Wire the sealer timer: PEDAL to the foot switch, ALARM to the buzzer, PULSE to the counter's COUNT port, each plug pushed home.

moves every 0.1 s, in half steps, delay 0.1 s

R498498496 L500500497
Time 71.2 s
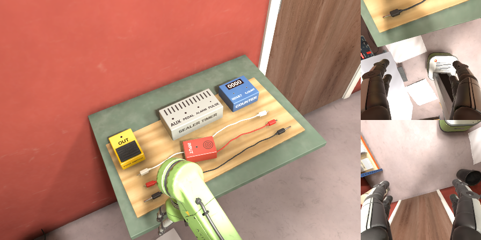C553 R688701410500600500401500485126t518426647i518574647m482574647r482426647e663651338 L490701321500600500599500515126t518574647i518426647m482426647r482574647e531666262

B503499502
B510498509
B519496517
B529493526
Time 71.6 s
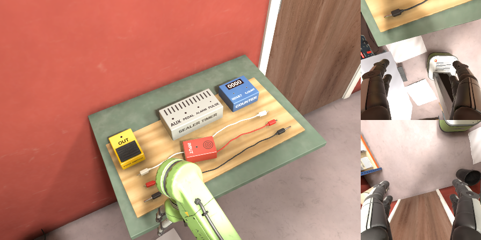C553 R686701413500600500401500483126t518426647i518574647m482574647r482426647e663651340 L489700321500600500599500517126t518574647i518426647m482426647r482574647e531666263

B537492533
R499504507 B544491538
B549490542
B551489545
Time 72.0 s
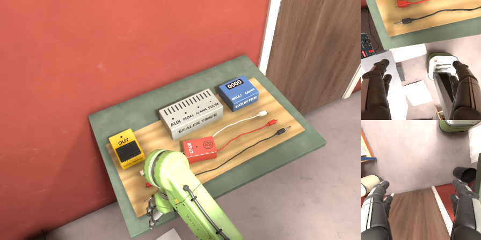C553 R668702440500600500404500474126t518426647i518574647m482574647r482426647e653651362 L481701328500600500596500527126t518574647i518426647m482426647r482574647e530666272

B551490545
B549490544
B546491541
B541491536
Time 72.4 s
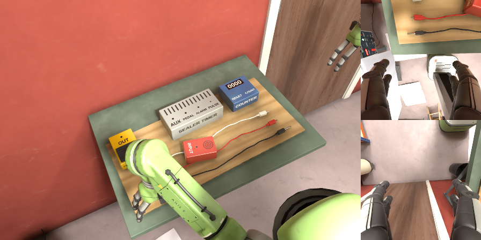C553 R641702470500600500408500461126t518426647i518574647m482574647r482426647e637651391 L471701335500600500592500539126t518574647i518426647m482426647r482574647e526666286

B534493529
B525494522
B515497514
hold
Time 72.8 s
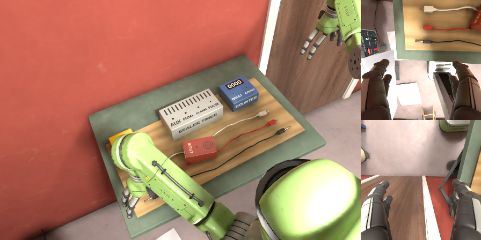C553 R622702488500600499411500454126t518426647i518574647m482574647r482426647e623651409 L464701339500600499588500547126t518574647i518426647m482426647r482574647e523666295

hold
hold
hold
hold
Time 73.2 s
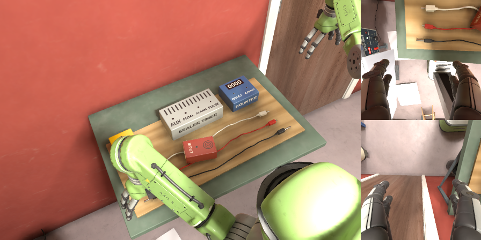C553 R622701487500600500412500453126t518426647i518574647m482574647r482426647e622651411 L464701337500600500588500547126t518574647i518426647m482426647r482574647e522666295

hold
hold
hold
hold
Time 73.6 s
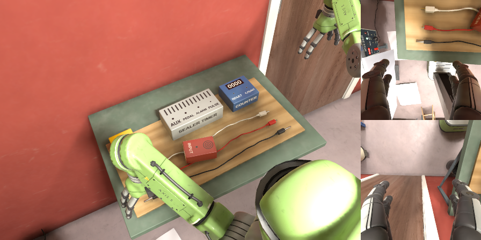C553 R621702488500600499412500453126t518426647i518574647m482574647r482426647e622651411 L463701338500600500588500547126t518574647i518426647m482426647r482574647e522666296

hold
hold
hold
hold
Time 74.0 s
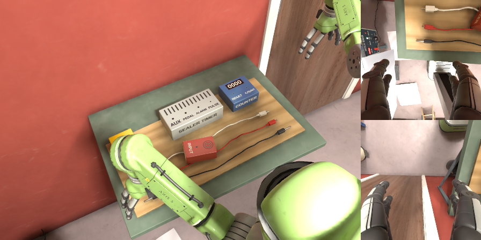C553 R621701487500600500412500453126t518426647i518574647m482574647r482426647e622651411 L463701338500600500588500547126t518574647i518426647m482426647r482574647e522666295

hold
hold
hold
hold
hold
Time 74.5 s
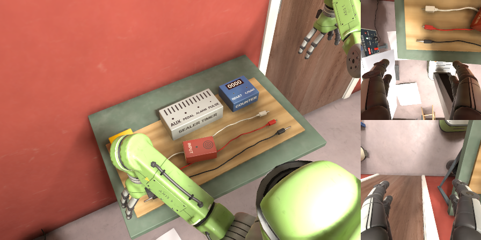C553 R621701487500600500412500453126t518426647i518574647m482574647r482426647e622651411 L463701338500600500588500547126t518574647i518426647m482426647r482574647e522666295

hold
R484496482500494500500t500501500 Lt500497500i500503500m500503500r500497500
R465492468500488500500t500502500i500498500m500498500r500502500 Lt500495502i500508503m500508503r500492503
R445492447500482500500t500504501i500494502m500494502r500506502 Lt500498500i500502500m500502500r500498500
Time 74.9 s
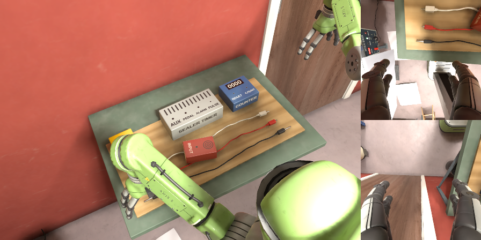C553 R618701484500600500414500450126t518427647i518573647m482573647r482427647e620655409 L464701338500600500588500547126t518571647i518429647m482429647r482571647e522666295

R432490432500476500500t500502500i500498500m500498500r500502500 Lt500496499i500503499m500503499r500497499
R426492427500474500500t500503501i500496501m500496501r500504501 Lt500498499
R429492429499474499500t500500499i500501499m500501499r500499499 Lt500495499i500503499m500503499r500497499
R429494429497474500500t500502501i500498501m500498501r500502501 Li500504500m500504500r500496500
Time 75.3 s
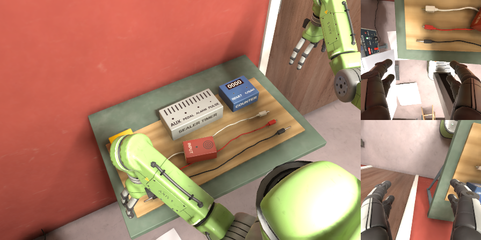C553 R603699471500600501424501435123t518431647i518569648m482569648r482431648e613665399 L463701338500600500588500547118t518567647i518433647m482433647r482567647e522666295

R426492427497474500500t500509502i500487503m500487503r500513503 Lt500495500i500505500m500505500r500495500
R425492425497474500500t500502499i500498499m500498499r500502499 Li500505500m500505500r500495500
R426494427497474500500t500505501i500492502m500492502r500508502 Lt500495500i500505500m500505500r500495500
R425494428497474500500t500496498i500506497m500506497r500494497 Lt500492500i500505500m500505500r500495500
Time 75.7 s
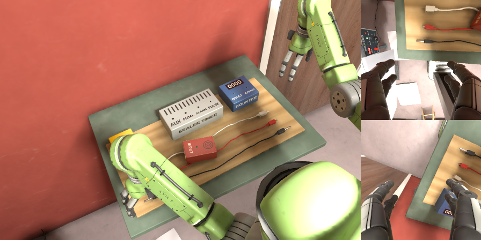C553 R587698456500600501438501422112t518435648i518563649m482563649r482437649e607664386 L463701338500600500588500547106t518561647i518439647m482439647r482561647e522666296

R422494431497474500500t500501500i500500499m500500499r500500499 Lt500491500i500505500m500505500r500495500
R422496431497474500500t500509501i500487501m500487501r500513501 Lt500493500i500505500m500505500r500495500
R424498432499474501500t500502499i500500499m500500499r500500499 Lt500499500i500505500m500505500r500495500
R424498432499474501500t500504500i500498500m500498500r500502500 Lt500496500i500505500m500505500r500495500
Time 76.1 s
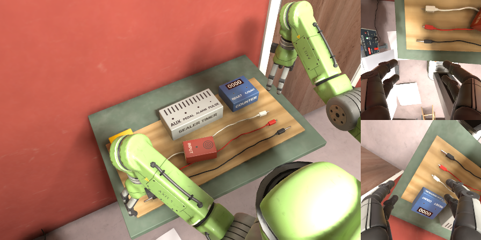C553 R573697443500600500452500413102t518440648i518557649m482557649r482443649e603663378 L463701338500600500588500547092t518552646i518444647m482444647r482556647e522666296

R422500434500474500500t500497499i500506498m500506498r500494498 Lt500494500i500505500m500505500r500495500
R422502434500476500500t500501500i500498500m500498500r500502500 Lt500493500i500505500m500505500r500495500
R422504437499476501500t500499499i500502499m500502499r500498499 Lt500493500i500505500m500505500r500495500
R422506440497476500500i500501499m500501499r500499499 Lt500495500i500505500m500505500r500495500
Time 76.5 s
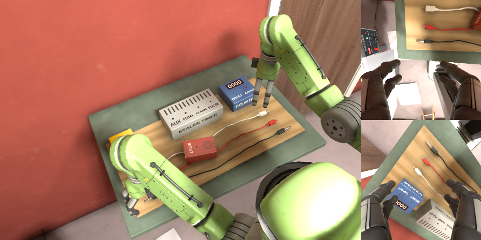C553 R554698428500600501471501404105t518439647i518560648m482560648r482440648e596664369 L463701338500600500588500547078t518545646i518451646m482451646r482549646e522666296

R423508442499478501500t500500499i500501499m500501499r500499499 Lt500494500i500505500m500505500r500495500
R425510442499478501500t500504500i500497500m500497500r500503500 Lt500495500i500505500m500505500r500495500
R427508441499478501500t500502500i500499500m500499500r500501500 Li500507500m500507500r500493500
R425508439500478500500t500503501i500496501m500496501r500504501 Lt500496500i500505500m500505500r500495500
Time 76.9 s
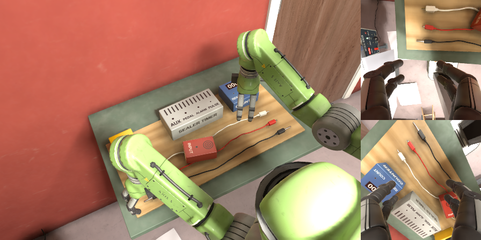C553 R539700417501600500485500401103t518441647i518560647m482560647r482440647e590665366 L463701338500600500588500547067t518539646i518456646m482456646r482544646e522666296

R425508439500478500500t500501500i500499500m500499500r500501500 Lt500496500i500506500m500506500r500494500
R424508438500478503500t500502500i500496500m500496500r500504500 Lt500495500i500505500m500505500r500495500
R424510435500478503500t500499499i500500499m500500499r500500499 Lt500495500i500507500m500507500r500493500
R420512437499478501500t500502500i500497500m500497500r500503500 Lt500495500i500505500m500505500r500495500
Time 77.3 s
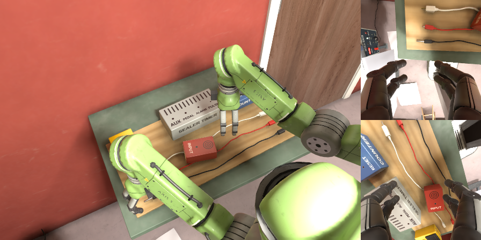C553 R522702404501600500502500400098t518443647i518556647m482556647r482444647e582666362 L463701338500600500588500547055t518534647i518463646m482463646r482537646e522666296

R418512444499478501500t500505501i500493501m500493501r500507501 Lt500495500i500506500m500506500r500494500
R437508459500484503500t500501500i500501500m500501500r500499500 Lt500495500i500505500m500505500r500495500
R462504473500490503500t500498500 Lt500496500i500505500m500505500r500495500
R485500486500494503500i500504499m500504499r500496499 Li500505500m500505500r500495500
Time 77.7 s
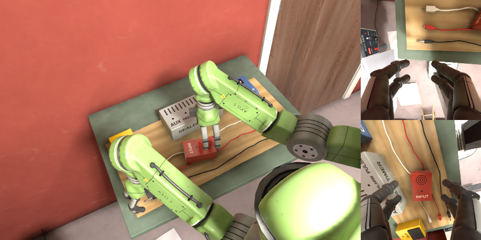C553 R505705393501600500516500401095t518444647i518555647m482555647r482445647e571666359 L463701337500600500588500547041t518527647i518470647m482470647r482530647e522666296

Lt500494498i500508498m500508498r500492498
Lt500489497i500515496m500515496r500485496
Lt500499500i500501500m500501500r500499500
Lt500505502i500496502m500496502r500504502
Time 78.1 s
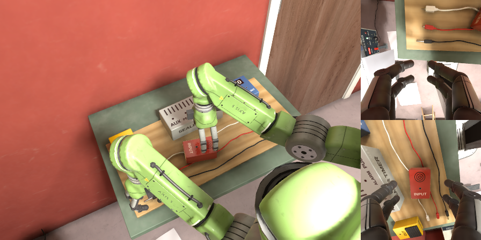C553 R505705392500600500517500402098t518443647i518557647m482557647r482443647e570666359 L463701338500600500588500547023t518519644i518481644m482481644r482519644e522666295

hold
hold
R506496500 L504498498
hold
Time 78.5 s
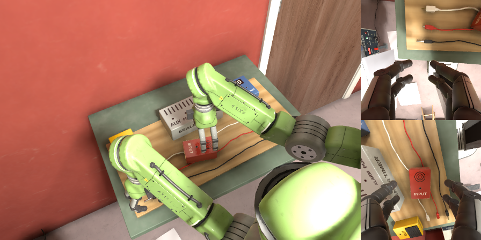C553 R505705392500600500517500402098t518443647i518557647m482557647r482443647e570666359 L463701337500600500588500547035t518526647i518475647m482475647r482525647e522666296

R504498498
hold
hold
R494512497t500501500i500499500m500499500r500501500
R486530498t500502500i500498500m500498500r500502500
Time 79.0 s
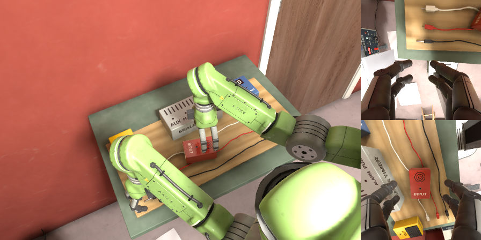C553 R505705392500600500517500402098t518443647i518557647m482557647r482443647e570666359 L463701337500600500588500547036t518526647i518474647m482474647r482526647e522666295

R480548498t500505500i500494501m500494501r500506501
R480564498t500502500i500498500m500498500r500502500
R487574496t500502500i500495500m500495500r500505500
R494572495500502503500t500508500i500486500m500486500r500514500
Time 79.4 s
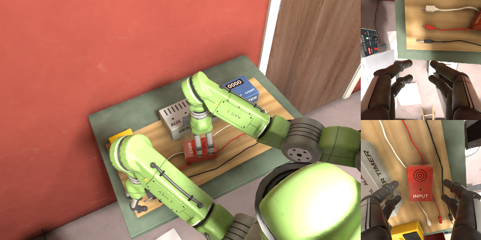C553 R501717392501600500517499402091t518446647i518553647m482553647r482447647e568671359 L463701337500600500588500547036t518526647i518474647m482474647r482526647e522666295

R498554496t500500499i500499500m500499500r500501500
R501532499t500499500i500503500m500503500r500497500
R503512500
R503504500
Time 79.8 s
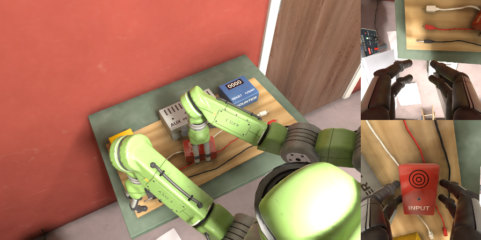C553 R500726392500600500517500401085t518448646i518549647m482549647r482451647e569674358 L463701337500600500588500547036t518526647i518474647m482474647r482526647e522666295

hold
Rt500505500i500498500m500498500r500502500
Rt500507500i500496500m500496500r500504500
Ri500496500m500496500r500504500
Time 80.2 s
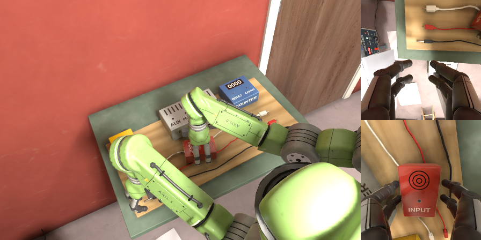C553 R500727392500600500517500401087t518449647i518551647m482551647r482449647e569674358 L463701337500600500588500547036t518526647i518474647m482474647r482526647e522666295

Ri500496500m500496500r500504500
Ri500495500m500495500r500505500
Ri500495500m500495500r500505500
Rt500502500i500495500m500495500r500505500
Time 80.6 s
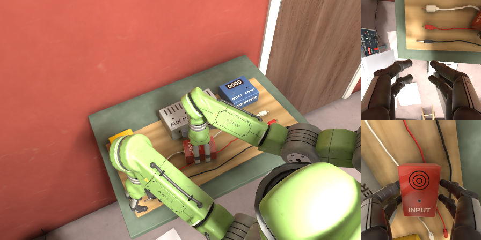C553 R500727392500600500516500401075t518454647i518545647m482545647r482455647e569674358 L463701337500600500588500547036t518526647i518474647m482474647r482526647e522666295

Rt500503500i500495500m500495500r500499500
Rt500503500i500495500m500495500r500499500
R503498497t500504500i500495500m500495500
Rt500499500i500500499m500495500
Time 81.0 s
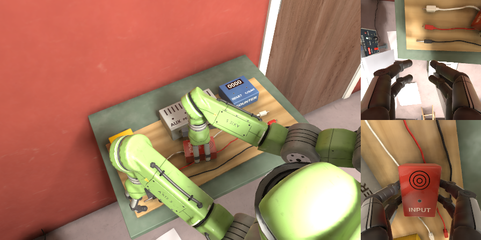C553 R500727392500600500516500401069t518456647i518541647m482540647r482455647e569674358 L463701337500600500588500547036t518526647i518474647m482474647r482526647e522666295

Rt500501500i500499500m500499500r500501500
Rt500509499i500488498m500488498r500513499
Rt500519497i500475495m500477495r500526496
Rt500524496i500468492m500469492r500533494
R503496500t500523496
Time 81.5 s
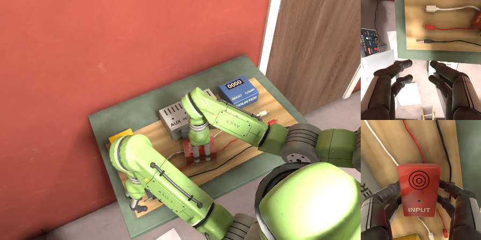C553 R500727392500600500516500401065t518458646i518538646m482537646r482457646e569674358 L463701337500600500588500547036t518526647i518474647m482474647r482526647e522666295

R503480500r500531494
R503458500
R503428503m500469492 L504496498
R509406502
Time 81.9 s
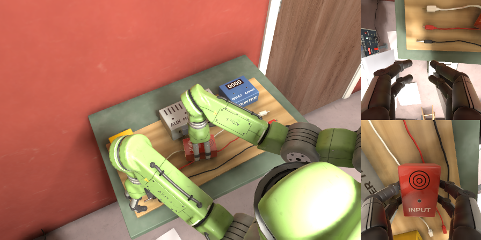C553 R500720392500600500516500401064t518458646i518538646m482537647r482457647e569672359 L463701338500600500588500547036t518526647i518474647m482474647r482526647e522666295

R526408507
R546428512
R567458521 L502500504500506500500
R582478529 L500500511500514500500t500499500
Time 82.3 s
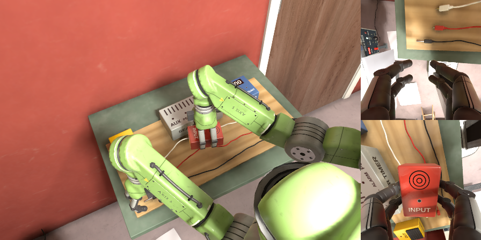C553 R507707394499600500516500401064t518458646i518538646m482537646r482457647e571669359 L463701337500600500588500547036t518526647i518474647m482474647r482526647e522666295

R591490534 L501502520500524500500
R594492537 L500504524500532500500i500501500m500501500r500499500
R595496536 L498502526501536501500
R593498531 L500504524501536501500
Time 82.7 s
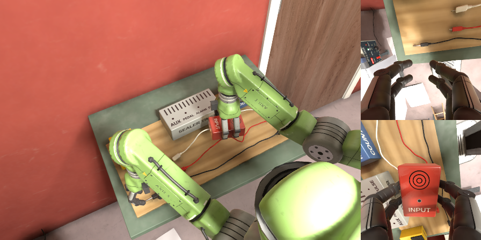C553 R525705401499600500516500401064t518458646i518538646m482537646r482457647e583670359 L463702342501600499596499529034t518525647i518475647m482475647r482525647e520666298

R590498526 L500504524501536501500
R586496525 L500502524501536501500t500499500
R586496525 L498502526500534500500
R586498528 L498502526500534500500i500501500m500501500r500499500
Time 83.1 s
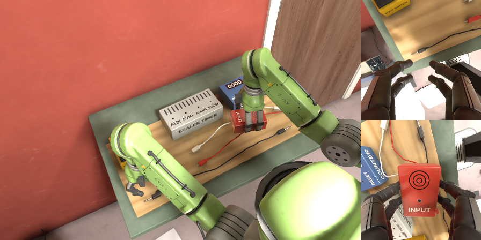C553 R546706408499600500516500401064t518458647i518538646m482537647r482457647e598671357 L462703348501600500600499499033t518524647i518475647m482475647r482525647e517668302

R586500530 L497502524501536501500
R589500530 L497500521501536501500t500499500
R590498529 L498502523501536501500e489496515
R589496527 L500504524500536500500
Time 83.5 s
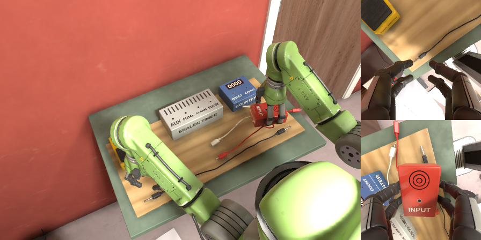C553 R562707413499600499517500401064t518458647i518538646m482537647r482457647e605671355 L461704353500600500597500476032t518524647i518476647m482476647r482524647e515669304

R588496529 L498506523500536500500
R586500528e513498501 L495504523501534501500e489500517
R585498526 L494506527501534501500i500501500m500501500r500499500
R585496526501500499500e513500501 L494508533501536501500e487498520
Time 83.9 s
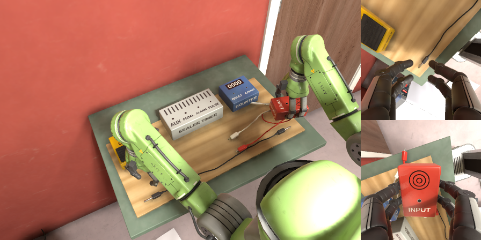C553 R581708420499600499517499401064t518458647i518538646m482537647r482457647e611671354 L460705359500600499587500451031t518523647i518476647m482476647r482524647e512668308

R585498526 L496514534501536501500t500499500i500501500m500501500r500499500
R582498526e509500505 L496520531500534500500e490504520
R564498519 L496524531500534500500i500501500m500501500r500499500
R543494512e506500505 L493526534501536501500t500499500i500501500m500501500r500499500e488506522
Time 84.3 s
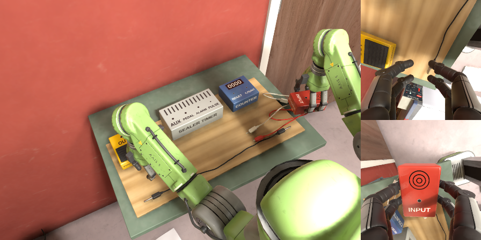C553 R600708426499600500517500401064t518458646i518538646m482537647r482457647e617672355 L459710367500600499569499428029t518522647i518477647m482477647r482523647e509669314

R521494503 L493528534503536500500
L496528531503534500500
L497520524501526501500
L499512516501516501500
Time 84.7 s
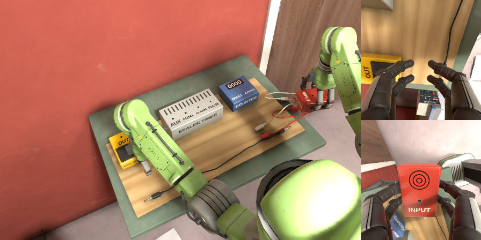C553 R602708427500600500517500401064t518458646i518538646m482537647r482457647e617672356 L458715374500600499551499414028t518522647i518478647m482478647r482522647e507670317

L500506506501508501500
hold
L501498499
R501494499
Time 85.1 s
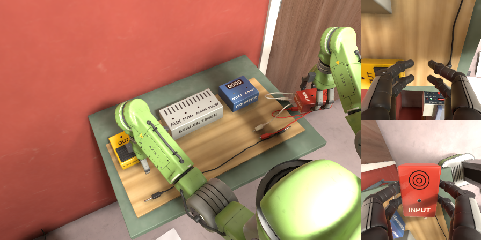C553 R602708427500600500517500401064t518458647i518538646m482537647r482457647e617672356 L457717376500600500546500411028t518522647i518478647m482478647r482522647e507671319

hold
hold
hold
hold
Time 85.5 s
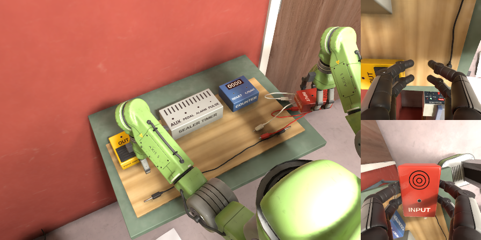C553 R602708427500600500517500401064t518458646i518538646m482537647r482457647e617672356 L457717376500600500546500411028t518522647i518478647m482478647r482522647e507671319

R497492497500498503500 L511494497505498494500
R493486499500498506500 L521488498511496488500
R489480498499496510500 L530480500518494484500
R486474498498494514500e503482506 L538474500522492479500t500501500e502498489
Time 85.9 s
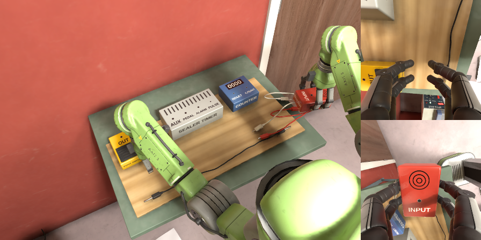C553 R601707427496600499518500402064t518458646i518538646m482537647r482457647e617671356 L461715376507600507549503413028t518522647i518478647m482478647r482522647e508671316

R484474496499494516500 L544472500523490475500
R483476498499494516500 L544472497523490475500
R483478498498494514500 L544474497524490476500
R483476498498494514500 L544476500524490476500i500499500m500499500r500501500
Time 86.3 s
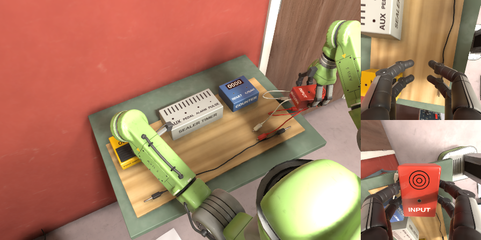C553 R597703427486599497523501403064t518458647i518538646m482537647r482457647e618669357 L470709377520595523555508417028t518522647i518478647m482478647r482522647e510671311

R483476498499494516500 L543478501523490475500
R482476499498494517500 L543480501524490473500
R482476499496494516500e502482507 L541486500523490475500e509506484
R480476498498494514500 L541492500523490475500
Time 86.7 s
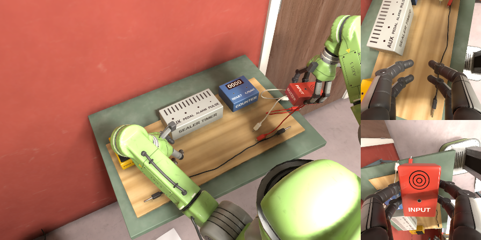C553 R593699427475597495527502404064t518458646i518538646m482537647r482457647e618667359 L479705378534585541563512423029t518523647i518477647m482477647r482523647e514672305

R474478495499494516500 L541500503524490476500
R470480494499494516500 L541504503524490476500t500501500i500499500m500499500r500501500
R470478494498494514500 L541506503524492476500
R467478494498496514500 L541512503526492475500
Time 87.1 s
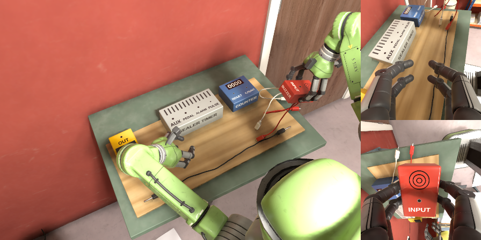C553 R586695427465593492531503405064t518458646i518538646m482537647r482457647e618665360 L488704380544570557571513430030t518523647i518477647m482477647r482523647e520676298

R466482493499496513500 L538512503526490475500
R466482493500496511500 L538512503523490475500t500501500
R467484491499496510500 L540514504524490476500
R467482491499496510500 L540514504524490476500
